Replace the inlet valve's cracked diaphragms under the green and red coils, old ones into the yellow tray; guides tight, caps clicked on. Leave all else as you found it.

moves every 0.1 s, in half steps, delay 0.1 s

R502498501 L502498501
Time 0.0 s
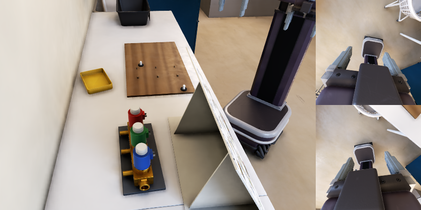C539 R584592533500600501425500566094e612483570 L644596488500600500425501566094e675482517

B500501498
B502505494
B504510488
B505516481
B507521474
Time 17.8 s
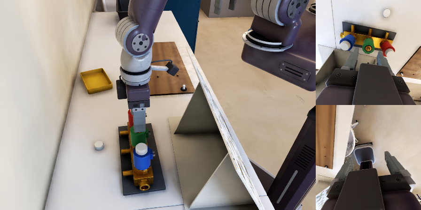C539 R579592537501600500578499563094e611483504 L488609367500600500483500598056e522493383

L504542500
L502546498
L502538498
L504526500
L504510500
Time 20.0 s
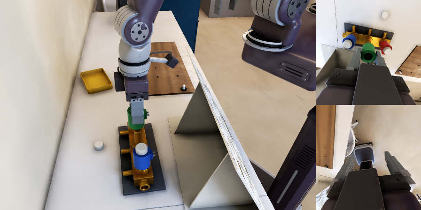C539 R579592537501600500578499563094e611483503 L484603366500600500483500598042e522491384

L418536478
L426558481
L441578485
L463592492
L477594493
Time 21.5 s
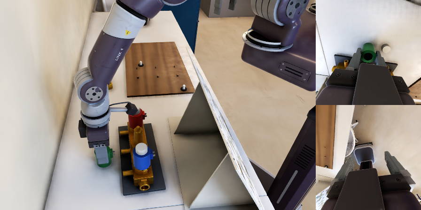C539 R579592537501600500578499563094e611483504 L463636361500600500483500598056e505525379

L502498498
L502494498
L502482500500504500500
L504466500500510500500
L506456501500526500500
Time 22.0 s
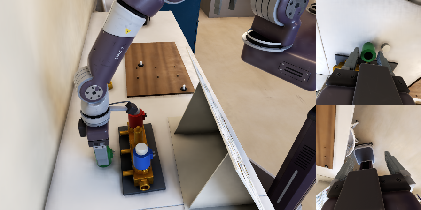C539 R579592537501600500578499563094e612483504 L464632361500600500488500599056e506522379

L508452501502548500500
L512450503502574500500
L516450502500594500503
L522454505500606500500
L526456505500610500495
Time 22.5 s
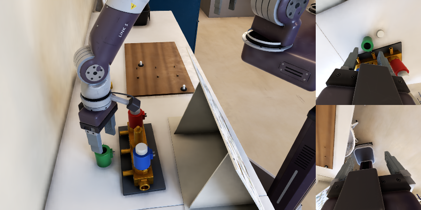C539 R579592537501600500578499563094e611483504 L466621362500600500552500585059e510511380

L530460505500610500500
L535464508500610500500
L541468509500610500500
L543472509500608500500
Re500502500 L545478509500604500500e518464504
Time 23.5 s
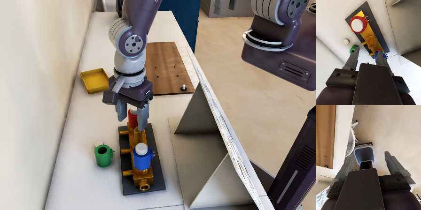C539 R579592537501600500578499563094e612483503 L486609366500600500582500443054e521493383

L516498502
L506498501
hold
hold
hold
hold
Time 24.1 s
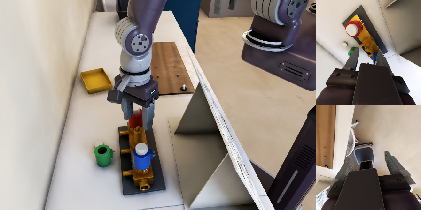C539 R579592537501600500578499563094e612483503 L488609367501600500582499442054e522493383

hold
L502514498
L502534498500498502500
L502556498
L504570500500496500500
L504572500
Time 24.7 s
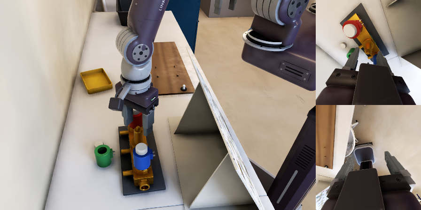C539 R579592537501600500578499563094e612483503 L488620367501600500583500444054e517501380

L502564500
L502548500
L502528500
L504512500
hold
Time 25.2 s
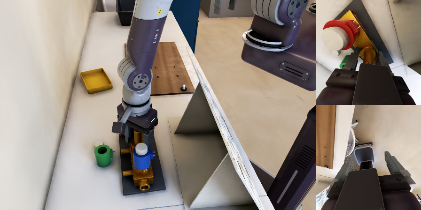C539 R579592537501600500578499563094e612483503 L488632367501600500583500444054e513510379

hold
hold
L502496500500500502480
hold
L504498498500500500500
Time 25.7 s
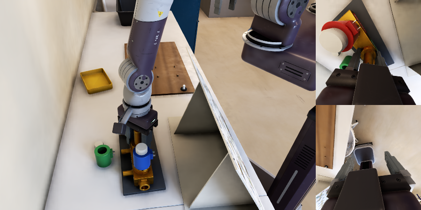C539 R579592537501600500578499563094e612483503 L488632367500600500583500444044e513510379

hold
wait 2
L504498498500488500500
L504498498500476500500
L504498498500460500500
L504498498500446500500
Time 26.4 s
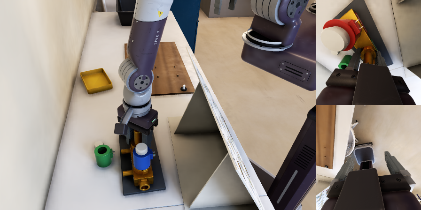C539 R579592537501600500578499563094e612483503 L488632367500600500588500453044e513510379

L504498498500426500500
L504498498500410500500
L504498498500398500500
L504498498500392500500
L504498498500390498500
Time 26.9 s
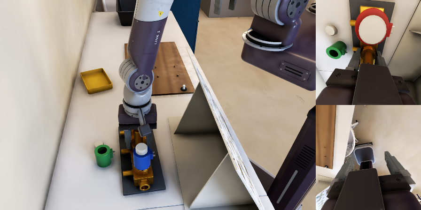C539 R579592537501600500578499563094e612483503 L488632367500600500597500525044e513510379

L504498498500390498500
L504498498500390500500
L504498498500390500500
L504498498500388500500
L504498498502388500500
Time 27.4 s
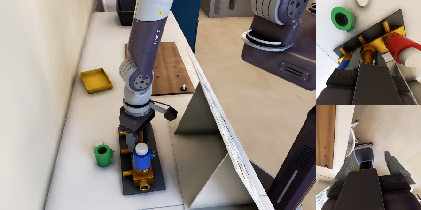C539 R579592537501600500578499563094e612483503 L488632367500600499522501598044e513509379

L504498498502390500500
L504498498502390500500
L504498498502388500500
L504498498502388500500
L504498498500390500500
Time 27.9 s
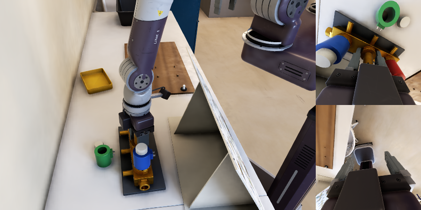C539 R579592537501600500578499563094e612483503 L488632367500600500438500578044e513509379

L504498498500390500500
L504498498500388500500
L504498498500388500500
L504498498500390500500
L504498498500390500500
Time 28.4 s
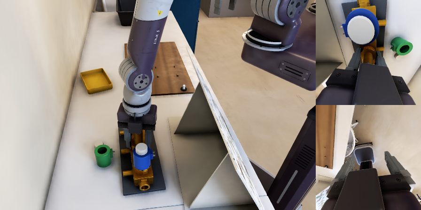C539 R579592537501600500578499563094e612483503 L488632367500600500402500481044e513510379

L504498498500388500500
L504498498500390500500
L504498498500398500500
L504498498500410500500
L504498498500432500500
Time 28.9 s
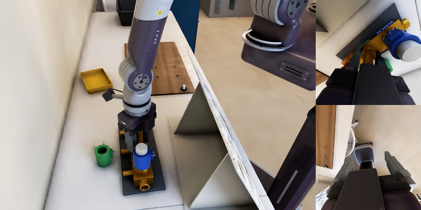C539 R579592537501600500578499563094e612483503 L488632367500600500450500414044e513510379

L504498498500454500500
L504498498500476500500
hold
hold
L504498498500502500515
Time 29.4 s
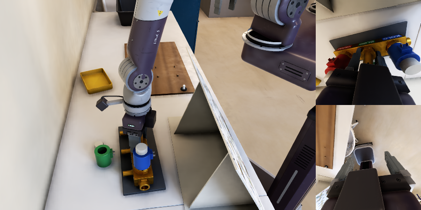C539 R579592537501600500578499563094e612483503 L488632367500600500476500403044e513510379

L504498498500508500510
L504498498500530500500
L502498500500558500500
L502498500500584500500
L502498500500600500500
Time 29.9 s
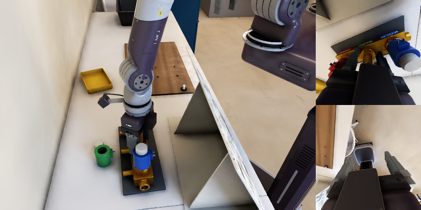C539 R579592537501600500578499563094e612483503 L488632367500600500449500414054e513510379

L502498500502608500500
L502496500502610500500
L502498498500610500500
L502498498500610502500
L504498500500610500500
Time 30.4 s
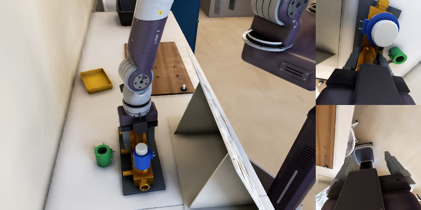C539 R579592537501600500578499563094e612483503 L488632367500600500400500495054e513510379

L504498500500608500500
L502498500500608500500
L502498500500610500500
L502498500500610500500
L502498500500610500500
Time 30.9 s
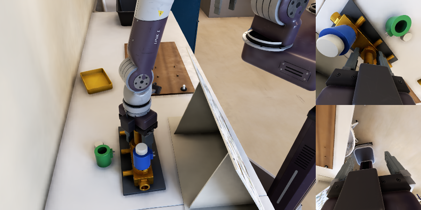C539 R579592537501600500578499563094e612483503 L488632367500600500441500581054e513510379

L502496498500610500500
L502496498500610500500
L502498500500608500500
L502498500500608500500
L502498500500608500500
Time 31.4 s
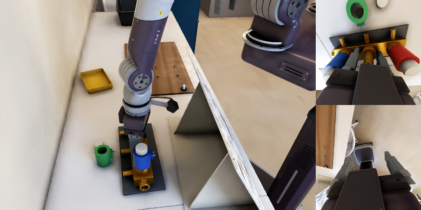C539 R579592537501600500578499563094e612483503 L488632367500600500536500593054e514510379

L502498498500610502500
L504498500502610502500
Re500502500 L504498500500610500500e495498495
L502498500500602500500
L502498500500592500500
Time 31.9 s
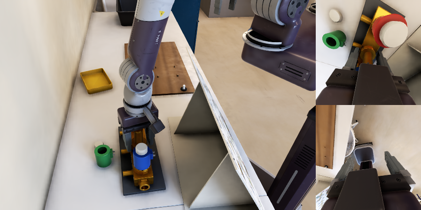C539 R579592537501600500578499563094e612483503 L488632367500600500599500512054e513509379

L502496498500570502500
L502498498500544502480
L502498500500518500500
L502498500500498500500
L502498500500470500500
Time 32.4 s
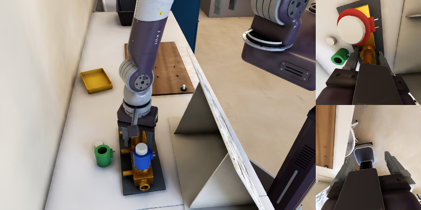C539 R579592537501600500578499563094e612483503 L488632367500600500597500477054e513509379

L504498500500444500500
L502496500500418500500
L504496500500398500500
L504496500500390500500
L504496500500390498500
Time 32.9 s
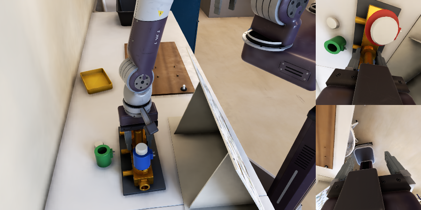C539 R579592537501600500578499563094e612483503 L488632367500600500591500542045e513509379

L502496500500390500500
L502496500500390500500
L502496498502390500500
L502496498502388500500
L502496498500390500500
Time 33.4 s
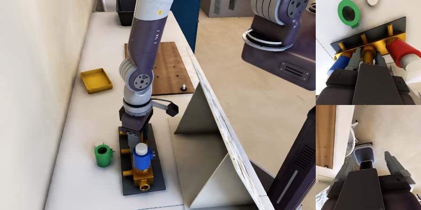C539 R579592537501600500578499563094e612483503 L488632367500600500514500599045e513509379

L502496498500390500500
L502496498500390500500
L502496498500388500500
L502496496500390500500
L502496496500390500500
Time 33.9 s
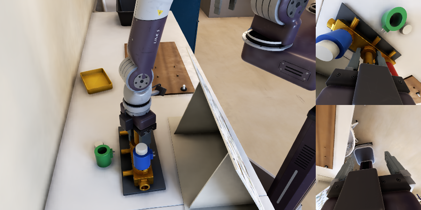C539 R579592537501600500578499563094e612483503 L488631367500600500424500565045e513509379

L502496496500390500500
L502496496500388500500
L504496496500388500500
L504496496500390500500
L504496496500390500500
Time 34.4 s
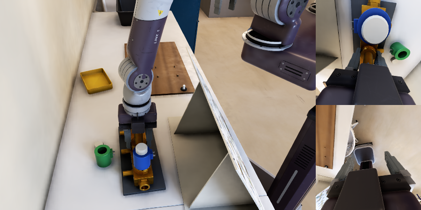C539 R579592537501600500578499563094e612483503 L488631367500600500408500462045e513509379

L504496496500392498500
L504496496500398498500
L504496496500410498500
L506496497500432498500
L506496497500458500500
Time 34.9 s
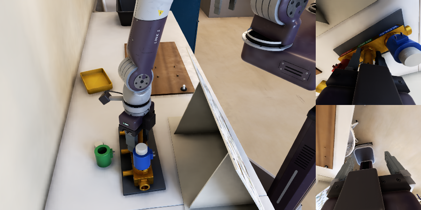C539 R579592537501600500578499563094e612483503 L487631367500600500467500406045e513509379

L506496497500480500500
hold
hold
L504498498500500500500
hold
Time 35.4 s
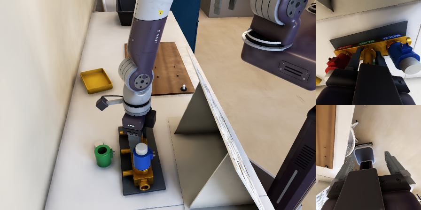C539 R579592537501600500578499563094e612483503 L487631367499600500476500403045e513509379

hold
hold
L502498500500500500500
hold
hold
hold
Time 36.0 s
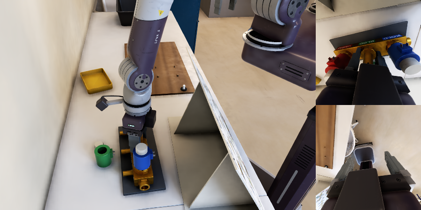C539 R579592537501600500578499563094e612483503 L487631367499600500476500403045e513509379

L502498498500502500514
L504498498500504500509
L506498499500510498500
L506498499500532498500
L504496498500556500500
L502496500500582502500
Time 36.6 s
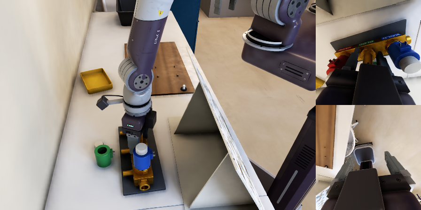C539 R579592537501600500578499563094e612483503 L488631367501600500461501408054e513509379

L502498500500600502500
L502498500500608500500
L502498498500610500500
L502498500500610500500
L502498500500608500500
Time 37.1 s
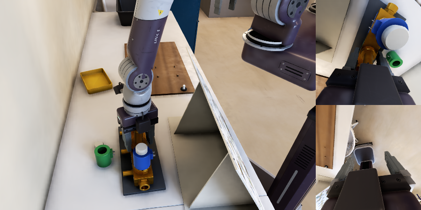C539 R579592537501600500578499563094e612483503 L488631367500600500403500475054e513509379

L502498500500608500500
L502498500500610502500
L502498498500610502500
L504498498500610500500
L504498500500610500500
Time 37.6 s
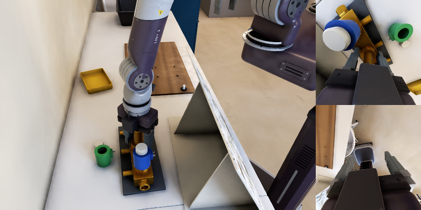C539 R579592537501600500578499563094e612483503 L488631367500600500426500568054e514509379

L502498500500608500500
L502496500500610500500
L502496500500610500500
L504498500500610500500
L502498500500610500500
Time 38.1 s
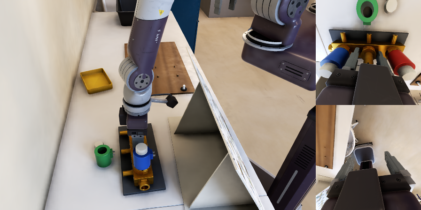C539 R579592537501600500578499563094e612483503 L488631367500600500517500599054e514509379

L502498498500610500500
L502498498500608502500
L502498500500608502500
L502496500500608502500
L502498500500604500500
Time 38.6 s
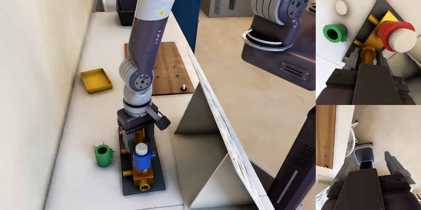C539 R579592537501600500578499563094e612483503 L488631367500600500592500540054e514509379

L502498498500594500500
L502498500500570500500
L502498500500544502480
hold
L504498498500498500500
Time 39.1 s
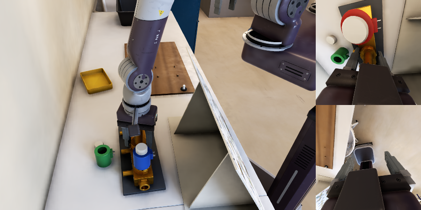C539 R579592537501600500578499563094e612483503 L488631367500600500597500477045e514510379

L504498500500470500500
L504498500500442500500
L504498500500416500500
L504498500500400500500
L504498500500392500500
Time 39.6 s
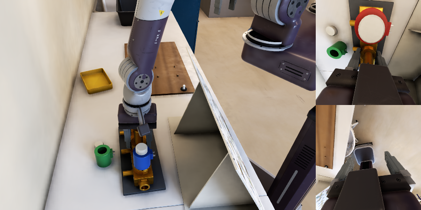C539 R579592537501600500578499563094e612483503 L488631367500600500597500523045e514509379

L504498498500390500500
L502498498500390500500
L502498498500390500500
L502498498500390500500
L502498498500390498500
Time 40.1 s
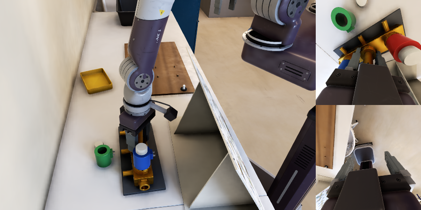C539 R579592537501600500578499563094e612483503 L488631367500600500524500597045e514509379

L502498498500390498500
L502498498500388500500
L502498498500390502500
L502498498500390500500
L502498498500390500500
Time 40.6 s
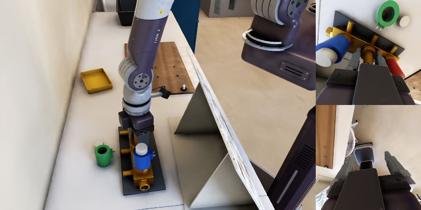C539 R579592537501600500578499563094e612483503 L488631367500600500431500573045e514509379

L502498498500388500500
L502498498500390500500
L502498498500390500500
L504498498500390500500
L504498496500390500500
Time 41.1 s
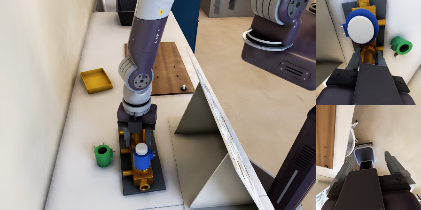C539 R579592537501600500578499563094e612483503 L488631367500600500402500481045e514509379

L504498496500390500500
L504498498500392498500
L504498498500400498500
L504498498500410498500
L504498498500432498500
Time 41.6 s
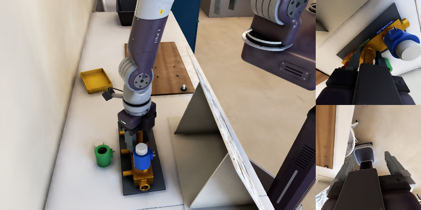C539 R579592537501600500578499563094e612483503 L488631367500600500450500414045e514509379

L504498498500456500500
L504498498500478500500
hold
hold
L502498500500500500500
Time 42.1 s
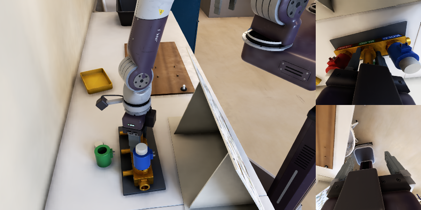C539 R579592537501600500578499563094e612483503 L488631367500600500476500403045e514509379

hold
hold
hold
L504498498500504500514
L504498498500510500509
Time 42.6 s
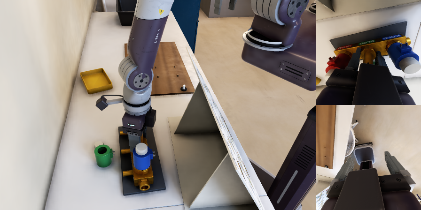C539 R579592537501600500578499563094e612483503 L488631367500600500476500403059e514509379

L504498498500532500500
L502498498500558500500
L502496500500582500500
L502498500500600500500
L504498500500608500500
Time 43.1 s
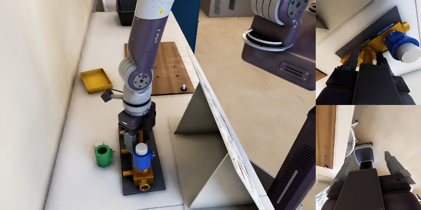C539 R579592537501600500578499563094e612483503 L488631367500600500427500432054e514509379

L504498500500610500500
L502498500500610500500
L502498498500610500500
L502498498502608500500
L502498500502610500500
